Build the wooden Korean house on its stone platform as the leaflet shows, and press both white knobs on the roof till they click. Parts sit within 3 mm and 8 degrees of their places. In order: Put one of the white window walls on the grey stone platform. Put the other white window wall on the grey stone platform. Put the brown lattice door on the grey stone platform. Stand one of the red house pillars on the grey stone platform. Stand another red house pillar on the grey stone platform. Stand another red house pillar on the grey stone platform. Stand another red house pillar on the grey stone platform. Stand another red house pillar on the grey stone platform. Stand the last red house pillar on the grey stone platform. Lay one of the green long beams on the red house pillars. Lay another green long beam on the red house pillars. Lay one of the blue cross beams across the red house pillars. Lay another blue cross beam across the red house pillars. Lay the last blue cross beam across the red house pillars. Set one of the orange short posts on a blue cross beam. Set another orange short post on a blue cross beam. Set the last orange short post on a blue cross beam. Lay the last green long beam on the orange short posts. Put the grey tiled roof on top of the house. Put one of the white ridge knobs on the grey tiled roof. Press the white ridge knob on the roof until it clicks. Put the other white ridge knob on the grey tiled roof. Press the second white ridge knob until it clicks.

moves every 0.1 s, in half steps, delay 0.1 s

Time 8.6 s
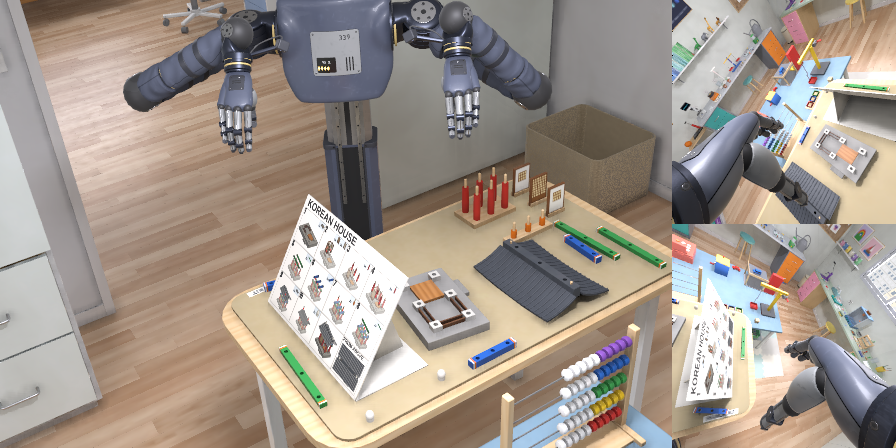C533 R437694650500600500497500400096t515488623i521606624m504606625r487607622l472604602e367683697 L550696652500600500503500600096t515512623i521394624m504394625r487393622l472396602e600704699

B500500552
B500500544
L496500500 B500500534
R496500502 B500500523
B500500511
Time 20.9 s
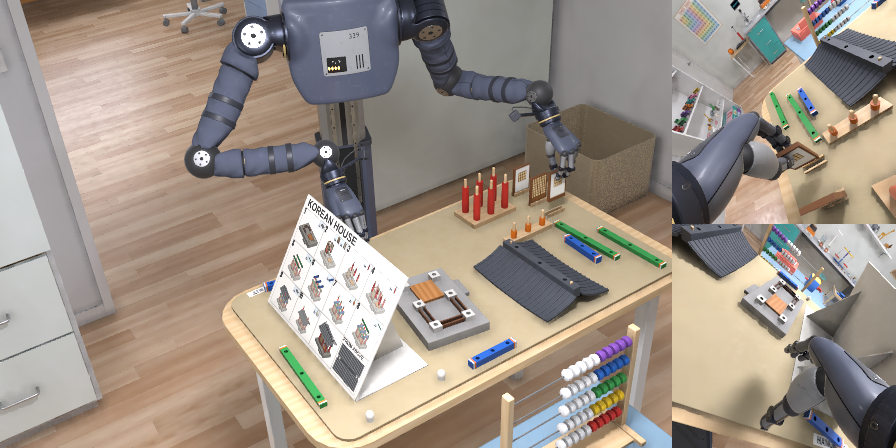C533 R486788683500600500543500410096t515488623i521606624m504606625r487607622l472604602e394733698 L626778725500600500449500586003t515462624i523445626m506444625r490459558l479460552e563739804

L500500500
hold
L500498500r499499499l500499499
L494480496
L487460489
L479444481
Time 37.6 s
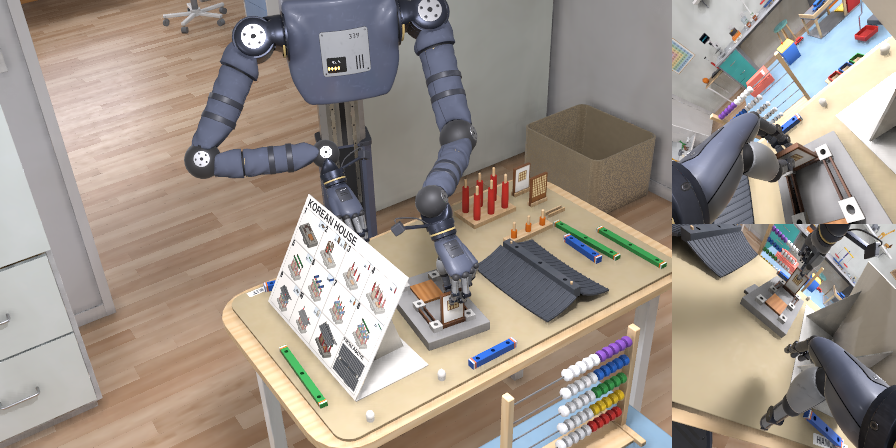C533 R486788683500600500543500410096t515488623i521606624m504606625r487607622l472604602e394733698 L540785608499600500455500589009t515466625i524443625m505441625r490457556l478458551e557736707

Lr500501503l501503505
Lm501496500r500502507l501503505
Ll501501505
Lm501499500r500500504
Lr500500502l500500503
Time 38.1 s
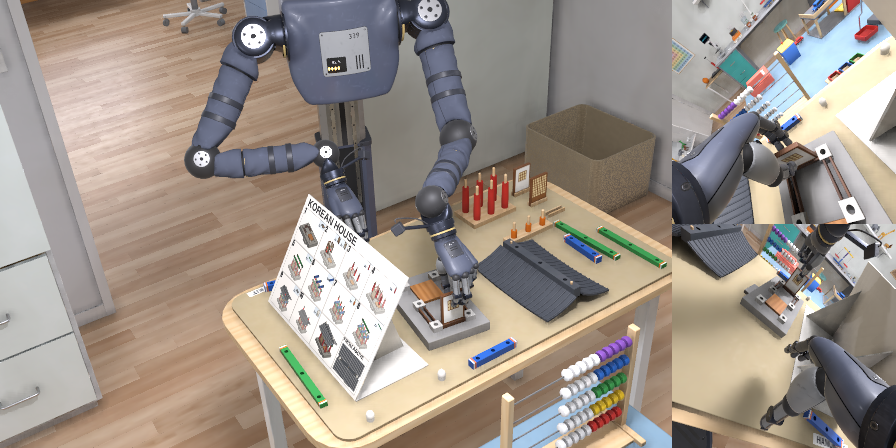C533 R486788683500600500543500410096t515488623i521606624m504606625r487607622l472604602e394733698 L540785608499600500455500589022t515472625i524435625m506435625r490460563l479461557e557736707

Lr500500502
hold
Lr500500502
L500496500
L500476500
L502454500
L506434506e520490495
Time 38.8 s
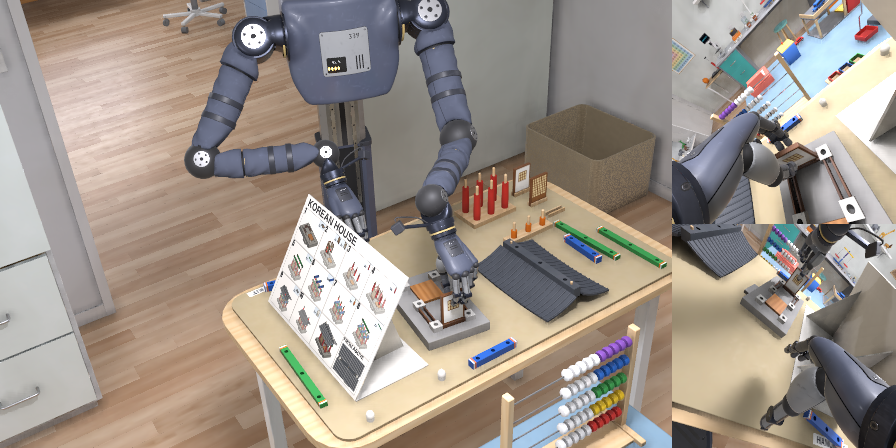C533 R486788683500600500543500410096t515488623i521606624m504606625r487607622l472604602e394733698 L540783608499600500455500589023t515473625i524435625m507434625r490459566l478461559e557736707

L509426517t500503499i500496500m500497500
L522436537e543500515
L537454558e556510533
L544466571502498500500t500501500e557514547
L546474575
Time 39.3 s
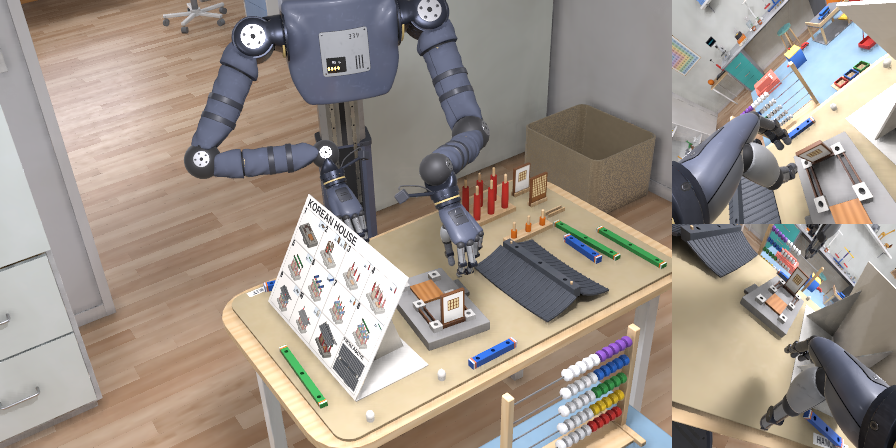C533 R486788683500600500543500410096t515488623i521606624m504606625r487607622l472604602e394733698 L546765617500600499455501589029t515475624i524431625m507432625r490459566l478461559e569737713

L546480575
L546484575
L546488575
L548492575
L546498575
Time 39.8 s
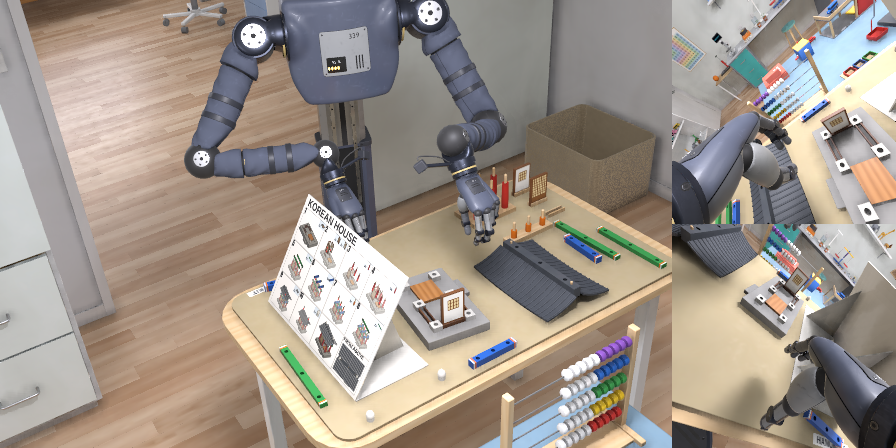C533 R486788683500600500543500410096t515488623i521606624m504606625r487607622l472604602e394733698 L558760637500600499454500589029t515476624i524431625m507431625r490459566l478461559e583740730

L544502575502498500500
L546502575
L548500577e551482579
L550498577
L550498575500498500500
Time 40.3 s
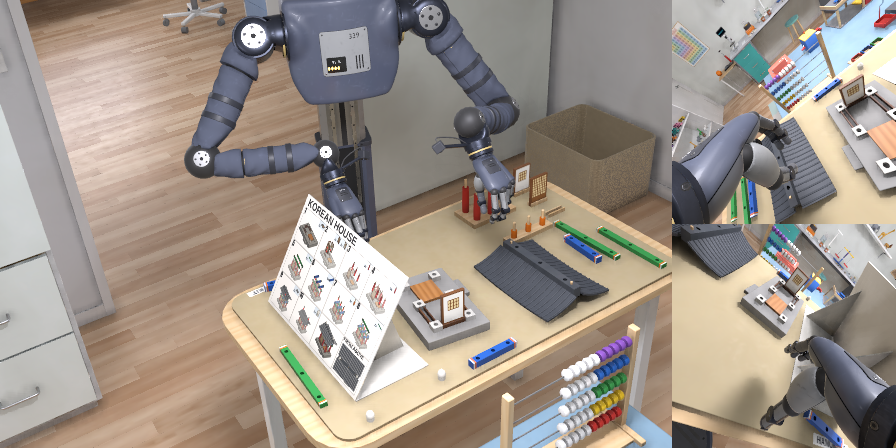C533 R486788683500600500543500410096t515488623i521606624m504606625r487607622l472604602e394733698 L570760656500600500453500588029t515476624i524431625m507431625r490459566l478461559e592738746

L548500575
L544502575
L544502573
L544502573502498498500
L546502575
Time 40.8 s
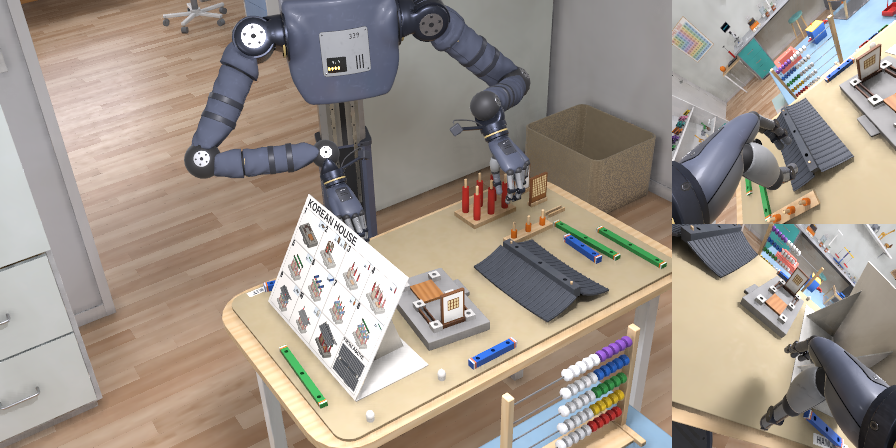C533 R486788683500600500543500410096t515488623i521606624m504606625r487607622l472604602e394733698 L582760676500600499453500588029t515476624i524431625m507431625r490459566l478461559e603728771

L548502575500498500500
L548502577
L546504577
L544504577
L541504579502498500500e443480591
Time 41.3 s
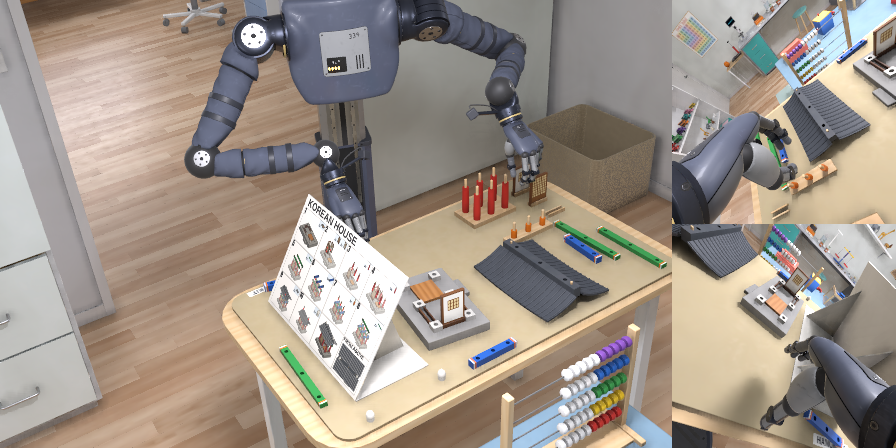C533 R486788683500600500543500410096t515488623i521606624m504606625r487607622l472604602e394733698 L595761696500600499452500587029t515476624i524431625m507431625r490459566l478461559e603714797

L537504580e415506587
L535504582500498498500e397520578
L531504584500498498500e392520568
L527504584e391516554
L523506585500498500500e389514544
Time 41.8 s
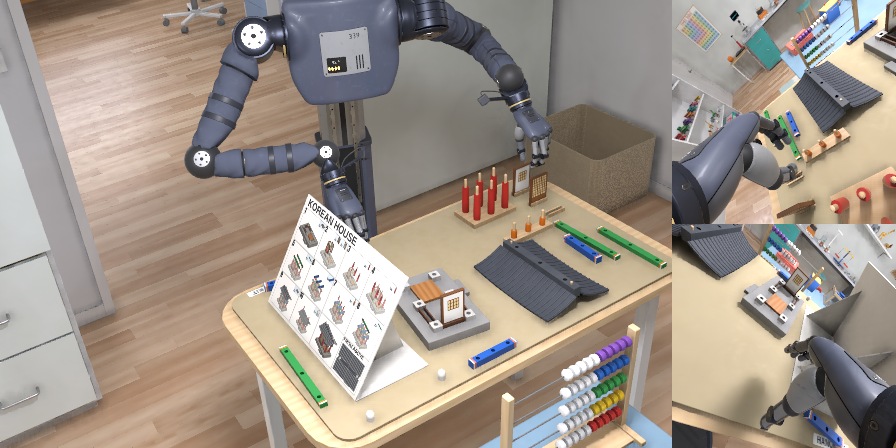C533 R486788683500600500543500410096t515488623i521606624m504606625r487607622l472604602e394733698 L605761718500600500450500587029t515476624i524431625m507431625r490459566l478461559e581714819

L517510589e388514534
L509514589e392510526
L503518586e412486525
L501528584e423480520
L500538576e427490510
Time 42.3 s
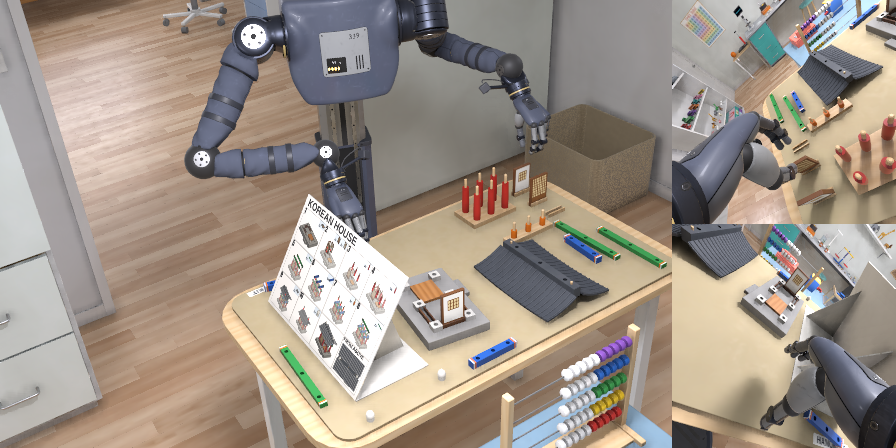C533 R486788683500600500543500410096t515488623i521606624m504606625r487607622l472604602e394733698 L609764742500600499449501586029t515476624i524431625m507431625r490459566l478461559e552715829

L497556556
L496566534
L499558516
L502542504
L502522498
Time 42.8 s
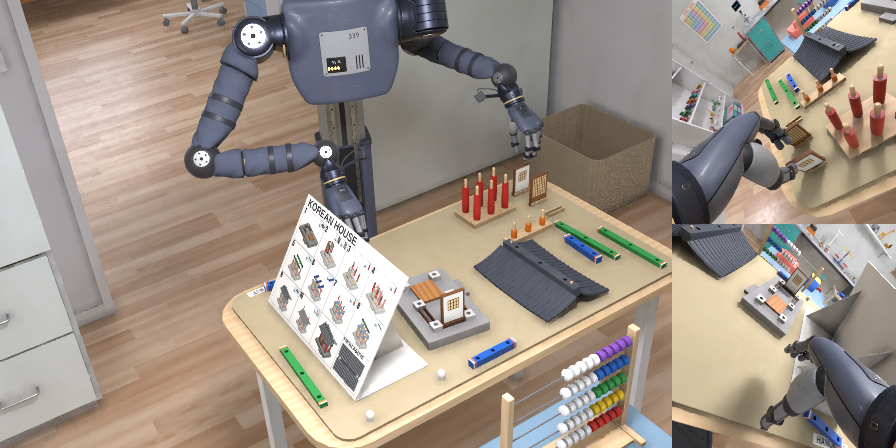C533 R486788683500600500543500410096t515488623i521606624m504606625r487607622l472604602e394733698 L608778755500600500449500586029t515476624i524431625m507431625r490459566l478461559e540715829

hold
hold
hold
hold
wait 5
L500512500t500498500i500502500m500501500
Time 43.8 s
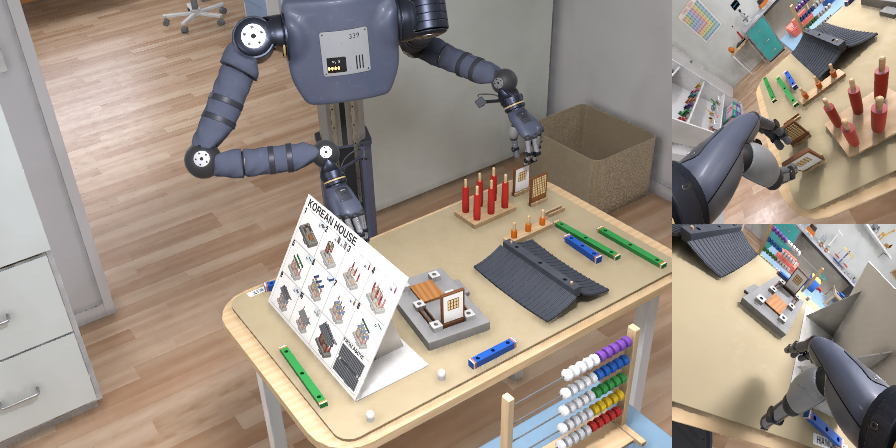C533 R486788683500600500543500410096t515488623i521606624m504606625r487607622l472604602e394733698 L608781755500600500450500586029t515476624i524431625m507431625r490459566l478461559e541716828

L500524500t500496500r500500499
L500532500t500498500r500501500
L500536500t500495499i499502499m500503499r500500499
L502532500t500501500i499500500m500500501r500500501
L502522498r500499500
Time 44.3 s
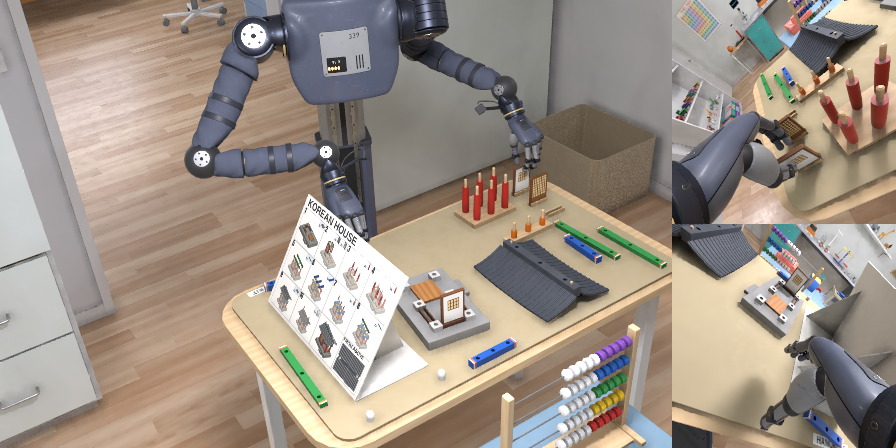C533 R486788683500600500543500410096t515488623i521606624m504606625r487607622l472604602e394733698 L609788755500600500450500586024t515472624i524433625m507433625r490460566l478461559e541719827

L502510498i500499501m500499501r500500501
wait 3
Lr500500499
hold
L498500500
hold
hold
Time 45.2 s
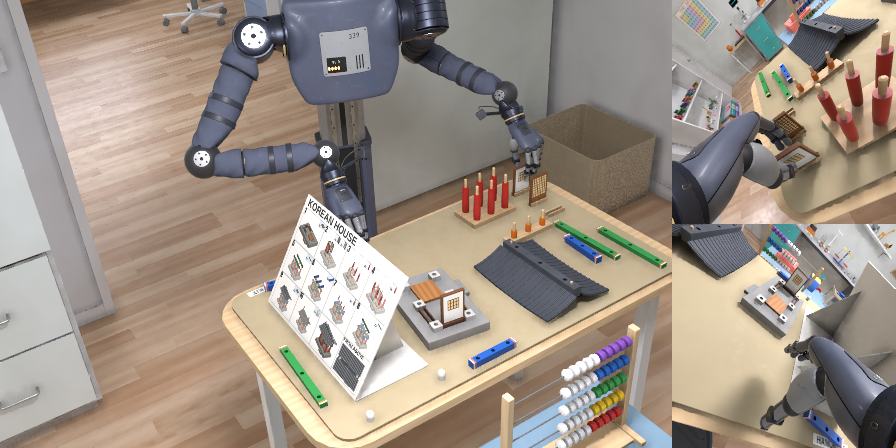C533 R486788683500600500543500410096t515488623i521606624m504606625r487607622l472604602e394733698 L609791755500600500450500586026t515474624i523433626m507433626r490460566l478461559e541720826

hold
Lt500496501i500505500m500506500
hold
Lt500496500i500506500m500506500
Lt500494500i500506500m500506500
Lt500494500i500506500m500506500
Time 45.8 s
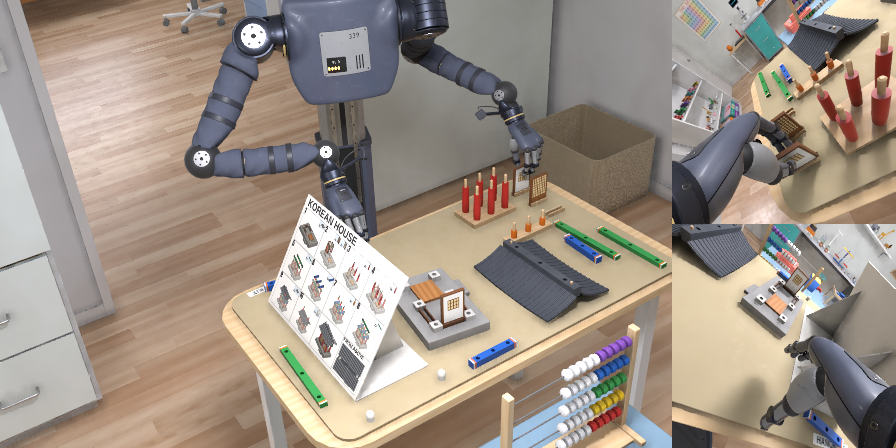C533 R486788683500600500543500410096t515488623i521606624m504606625r487607622l472604602e394733698 L609791755500600500450500586016t515470625i523438626m507439626r490460566l478461559e541720826

Li500506500m500506500
Lt500494500i500506500m500506500
Li500506500
Lt500495498i500502499m499502498
Lt501490496i499504498m499504497r500500498l500500499
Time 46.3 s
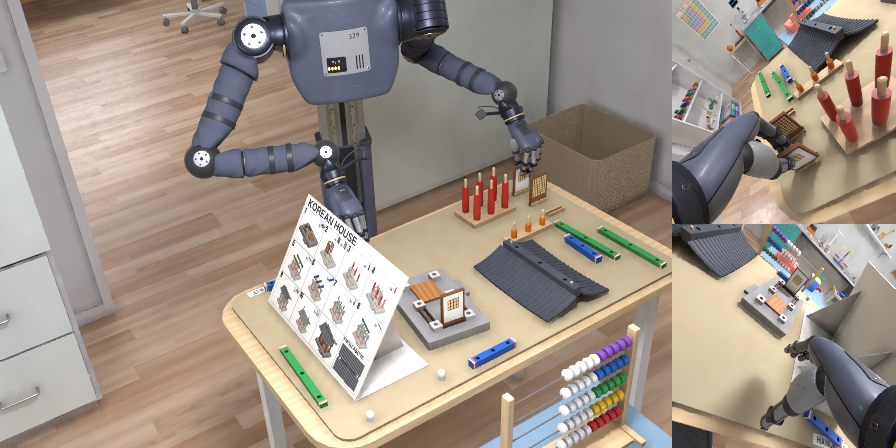C533 R486788683500600500543500410096t515488623i521606624m504606625r487607622l472604602e394733698 L609790754500600500450500586005t515465626i524445627m507445627r490460566l478461559e541720826

Lt501484494i498505497m499506496r500500497l501500497
Lt501484494i498507497m500507496
Lm500508497r500500497l501499497
L500488500r500500497l501499498
L500466500l500500498
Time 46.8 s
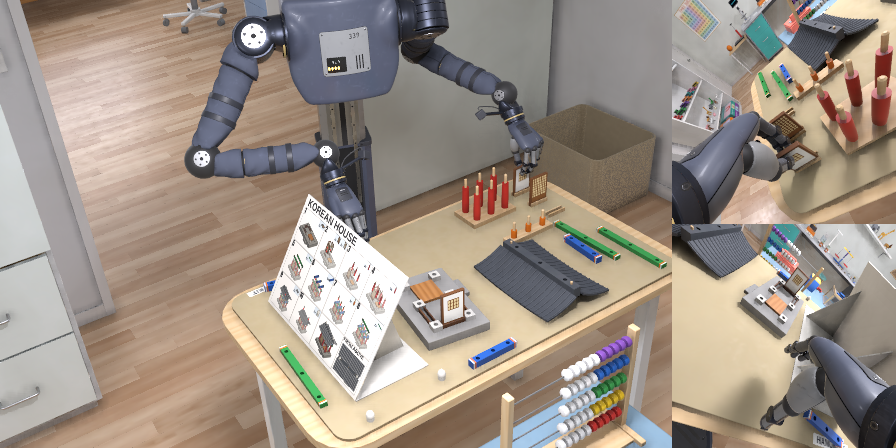C533 R486788683500600500543500410096t515488623i521606624m504606625r487607622l472604602e394733698 L609790755500600500450500586003t515463624i523445626m507445626r490460562l479461556e541720826

L500442500m499508496r500500497l500500498e499480512
L500422498500504500500e507472518
L500412494500510500500r500499497l500499498e519468521
L503408486500512500500e516490505
L503416476500514500500e515520487
